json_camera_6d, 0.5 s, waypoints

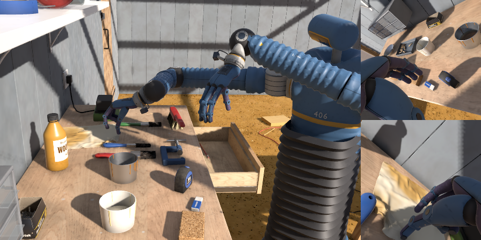R -271 35 1424, -37 86 36, -92 -38 -3, 18, tips 17 18 144, 15 68 142, 6 34 81, -9 31 70. L 115 -24 1102, -3 94 35, 64 -25 73, 116, tips 15 27 139, 23 -111 142, 6 -111 142, -10 -112 137. Camera 742, 3 -94 -35
{"right": {"position": [-0.271, 0.035, 1.424], "rotation": [-0.114, 0.344, -0.932, -0.924, -0.382, -0.028], "gripper": 0.018, "thumb": [0.017, 0.018, 0.144], "index": [0.015, 0.068, 0.142], "middle": [0.006, 0.034, 0.081], "ring": [-0.009, 0.031, 0.070]}, "left": {"position": [0.115, -0.024, 1.102], "rotation": [-0.768, -0.245, 0.591, 0.639, -0.248, 0.728], "gripper": 0.116, "thumb": [0.015, 0.027, 0.139], "index": [0.023, -0.111, 0.142], "middle": [0.006, -0.111, 0.142], "ring": [-0.010, -0.112, 0.137]}}

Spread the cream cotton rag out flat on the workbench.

{"right": {"position": [-0.270, 0.037, 1.425], "rotation": [-0.118, 0.342, -0.932, -0.943, -0.332, -0.002], "gripper": 0.015, "thumb": [0.016, 0.017, 0.143], "index": [0.015, 0.066, 0.142], "middle": [0.006, 0.035, 0.081], "ring": [-0.009, 0.031, 0.070]}, "left": {"position": [0.115, -0.024, 1.102], "rotation": [-0.768, -0.245, 0.592, 0.640, -0.248, 0.728], "gripper": 0.116, "thumb": [0.015, 0.027, 0.139], "index": [0.023, -0.111, 0.142], "middle": [0.006, -0.111, 0.142], "ring": [-0.010, -0.112, 0.137]}}
